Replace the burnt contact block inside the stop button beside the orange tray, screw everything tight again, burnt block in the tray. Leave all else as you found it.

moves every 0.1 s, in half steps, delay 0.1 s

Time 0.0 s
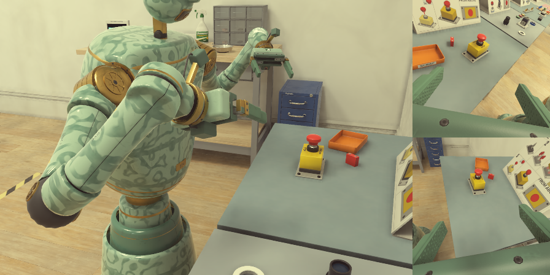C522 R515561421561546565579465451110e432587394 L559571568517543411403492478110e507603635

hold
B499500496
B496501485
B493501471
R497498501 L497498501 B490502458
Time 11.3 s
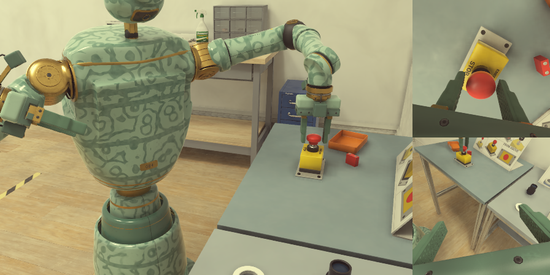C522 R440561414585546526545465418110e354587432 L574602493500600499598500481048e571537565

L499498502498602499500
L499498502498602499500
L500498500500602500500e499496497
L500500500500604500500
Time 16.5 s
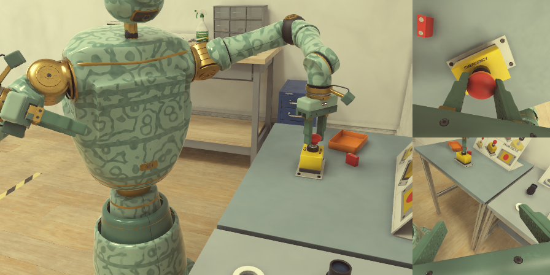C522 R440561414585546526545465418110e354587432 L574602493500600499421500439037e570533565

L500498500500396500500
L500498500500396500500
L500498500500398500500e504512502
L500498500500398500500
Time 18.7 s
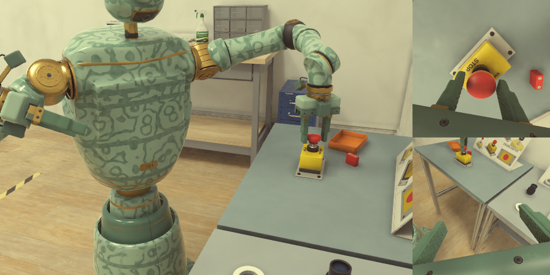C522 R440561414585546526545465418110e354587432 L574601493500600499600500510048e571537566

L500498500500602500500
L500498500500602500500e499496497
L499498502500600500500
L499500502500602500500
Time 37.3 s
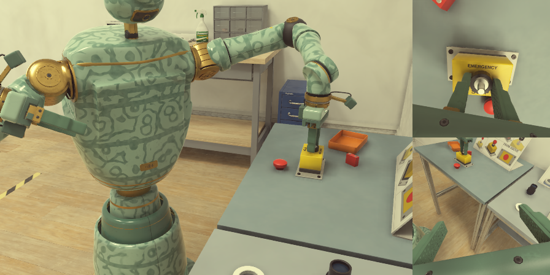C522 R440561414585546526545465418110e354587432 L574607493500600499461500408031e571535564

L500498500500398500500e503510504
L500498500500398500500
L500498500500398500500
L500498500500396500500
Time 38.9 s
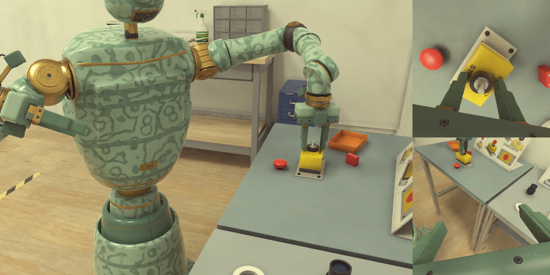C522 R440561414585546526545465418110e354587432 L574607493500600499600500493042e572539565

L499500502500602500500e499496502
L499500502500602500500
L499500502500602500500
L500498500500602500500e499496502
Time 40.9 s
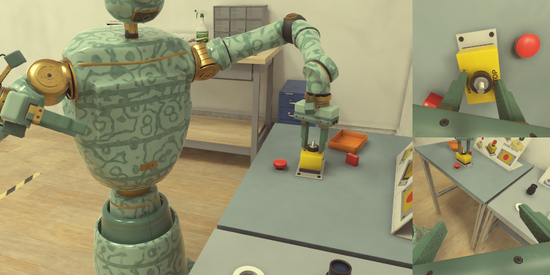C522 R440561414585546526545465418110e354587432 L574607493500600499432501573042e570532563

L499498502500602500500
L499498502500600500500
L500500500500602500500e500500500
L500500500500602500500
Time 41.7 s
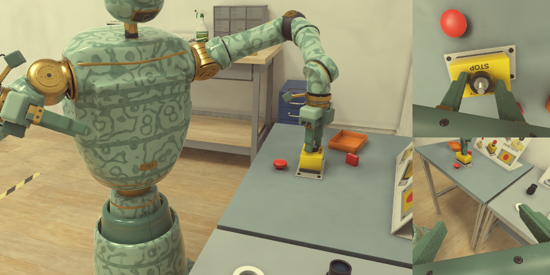C522 R440561414585546526545465418110e354587432 L574607493500600499572501569042e569530562

L499500502500520500500
hold
L499498502500498500477
hold
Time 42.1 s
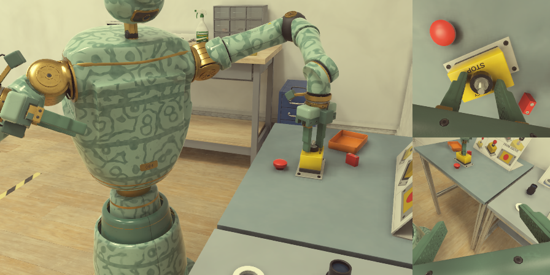C522 R440561414585546526545465418110e354587432 L574607493500600499583501556042e569530563

L500500500500500500500
hold
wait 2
L500500500500456500500
L500500500500414500500
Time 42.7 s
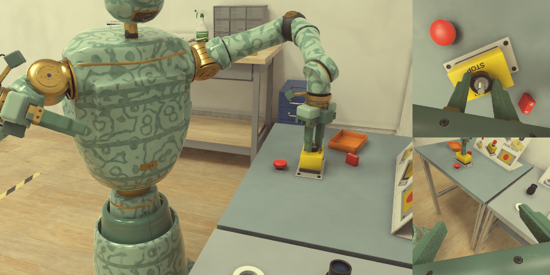C522 R440561414585546526545465418110e354587432 L574607493500600499583501556031e569530563

L500500500500400500500
L500500500500398500500e503508499
L500500500500398500500
L500500500500400500500
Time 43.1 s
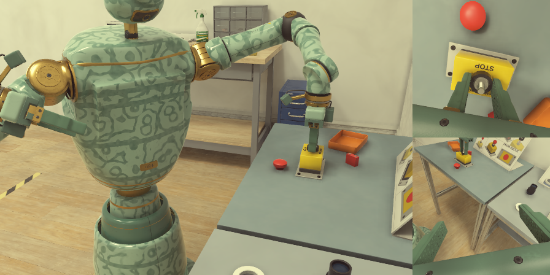C522 R440561414585546526545465418110e354587432 L574607493500600499525501597031e569531563

L500500500500398500500e503508499
L500500500500398500500
L500500500500398500500
L500500500500400500500
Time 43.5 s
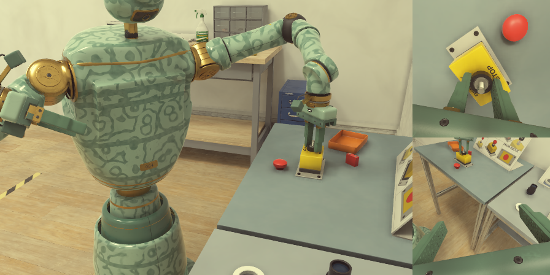C522 R440561414585546526545465418110e354587432 L574607493500600499450501587031e570532563

L500500500500398500500e503508504
L500500500500400500500
L500500500500400500500
L500500500500398500500
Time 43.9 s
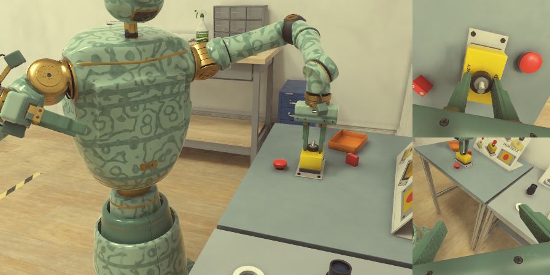C522 R440561414585546526545465418110e354587432 L574607493500600499404501527031e570533563

L500500500500398500500e503510504
L500500500500398500500
L500500500500398500500
L500500500500398500500
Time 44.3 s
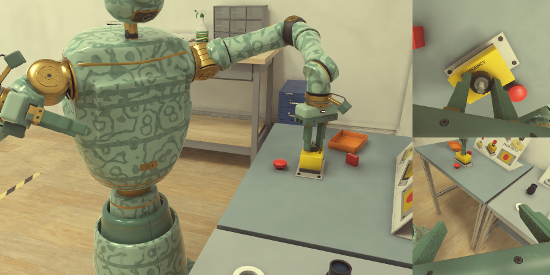C522 R440561414585546526545465418110e354587432 L574607493500600499412500452031e570534563

L500500500500398500500e504512502
L500500500500398500500
L500500500500400500500
L500500500500398500500
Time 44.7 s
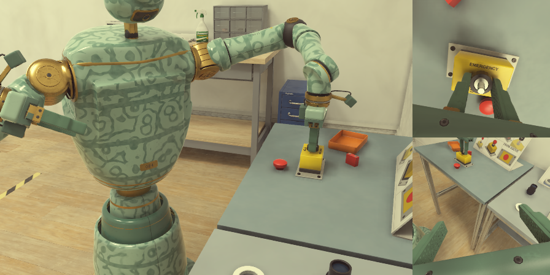C522 R440561414585546526545465418110e354587432 L574607493500600499472499404031e571535564

L500500500500398500500
L500500500500398500500e503510504
L500500500500398500500
L500500500500400500500
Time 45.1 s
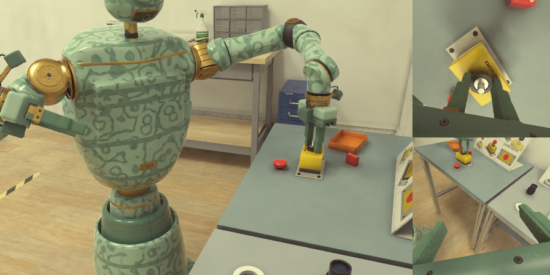C522 R440561414585546526545465418110e354587432 L574607493500600499548499412031e571536564

L500500500500398500500
L500500500500398500500e502508505
L500500500500398500500
L500500500500404500511
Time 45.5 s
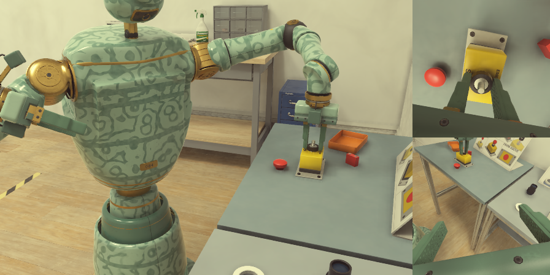C522 R440561414585546526545465418110e354587432 L574607493500600499596500471031e571538565

L500500500500440500500
hold
hold
L499498502500508500500
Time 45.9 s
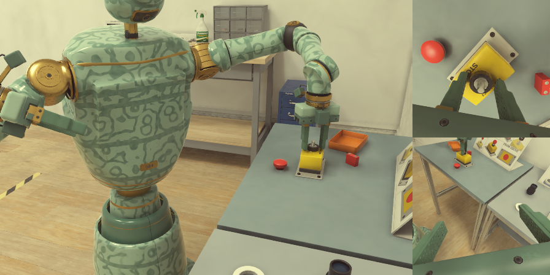C522 R440561414585546526545465418110e354587432 L575607493500600499599500517042e571538565

L499498502500544500500e501504503
L498498499500582500500
L500500500500598500500
L500500500500602500500
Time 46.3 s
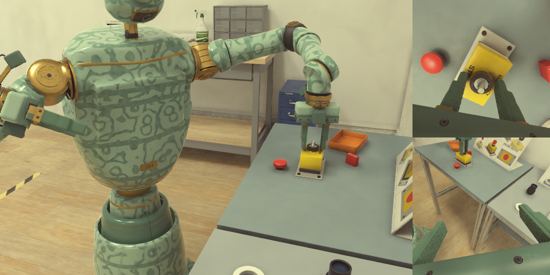C522 R440561414585546526545465418110e354587432 L574607493500600499599500484042e571538565

L499498502500602500500e499496502
L499498502500600500500
L500500500500600500500
L500500500498600499500
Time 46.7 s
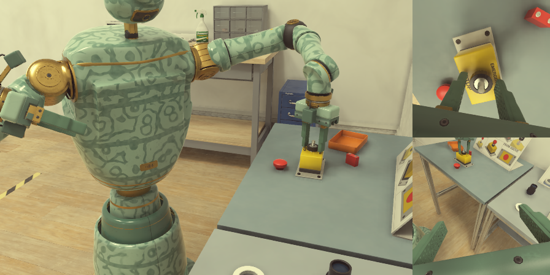C522 R440561414585546526545465418110e354587432 L574607493500600499559500419042e571536564

L499498502498602499500e499498502
L499498502500602500500
L500500500500602500500
L500498500500602500500e499496497
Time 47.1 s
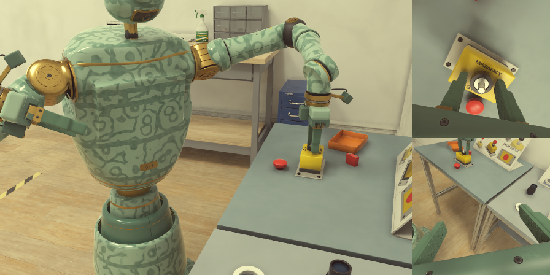C522 R440561414585546526545465418110e354587432 L574607493500600499485499401042e571535564

L499498502500602500500
L499500502500602500500
L500500500500602500500
L500498500500602500500e500500500
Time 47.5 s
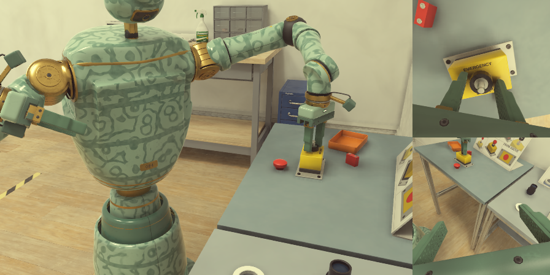C522 R440561414585546526545465418110e354587432 L574607493500600499420499440042e570534563

L499498502498600499500
L499500502500600500500
L500498500500602500500
L500498500500602500500e500500500
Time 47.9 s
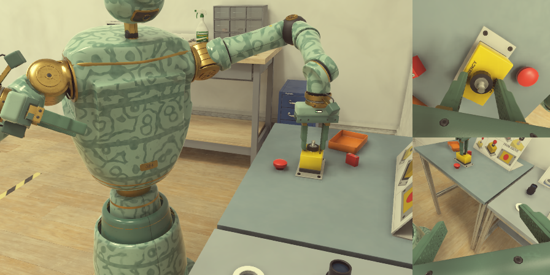C522 R440561414585546526545465418110e354587432 L574607493500600499401500514042e570533563

L499500502500600500500
L499500502500602500500
L500498500500602500500
L500498500500602500500
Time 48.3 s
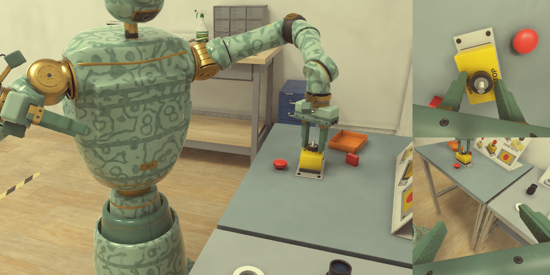C522 R440561414585546526545465418110e354587432 L574607493500600499439501579042e570532563

L499500502500600500500e500500500
L499500502500602500500
L500500500500602500500
L500498500500602500500e499498497
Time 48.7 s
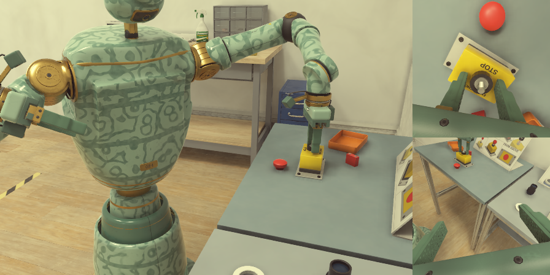C522 R440561414585546526545465418110e354587432 L574607493500600499513501599042e569531563

L500498500500602500500
L499500502500594500500
L499498502500558500500
L499498502500520500500
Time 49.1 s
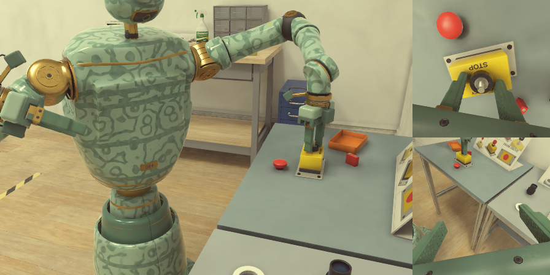C522 R440561414585546526545465418110e354587432 L575607493500600499578501563042e569530563

hold
L500500500500498500477
hold
L500498500500500500500
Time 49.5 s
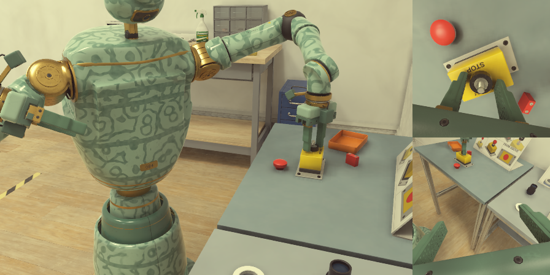C522 R440561414585546526545465418110e354587432 L575607493500600499583501556042e569529562

L499498502
hold
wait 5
L499498502500456500500e503508504
L499498502500414500500
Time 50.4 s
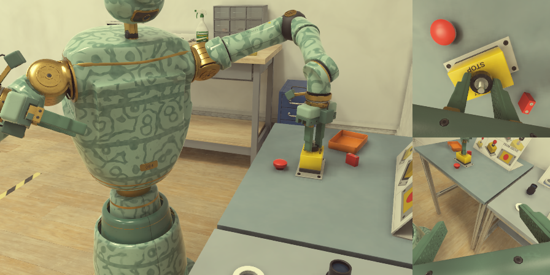C522 R440561414585546526545465418110e354587432 L574607493500600499583501556031e569529562

L499498502500400500500
L499498502500398500500
L499498502500398500500e503508504
L499498502500398500500
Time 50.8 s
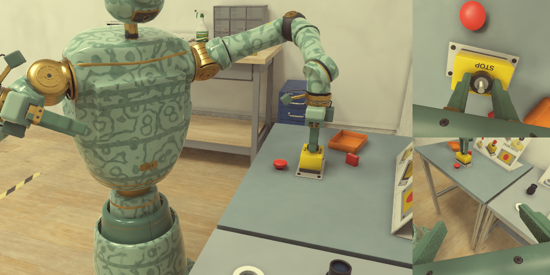C522 R440561414585546526545465418110e354587432 L575607493500600499526501597031e569530563

L499498502500398500500
L499498502500398500500
L499498502500398500500
L499498502500400500500e503508504
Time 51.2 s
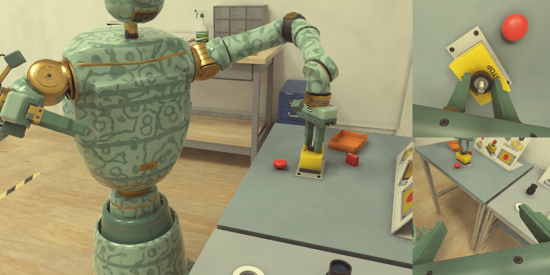C522 R440561414585546526545465418110e354587432 L574607493500600499450501587031e570531563

L499498502499398502500
L499498502499398502500
L499498502500398500500
L499498502500400500500e502506501
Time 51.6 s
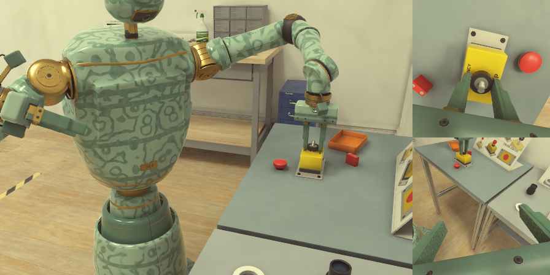C522 R440561414585546526545465418110e354587432 L574607493500600499404501526031e570532564

L499498502500398500500
L499498502500398500500
L499498502500400500500e502506501
L499498502500400500500
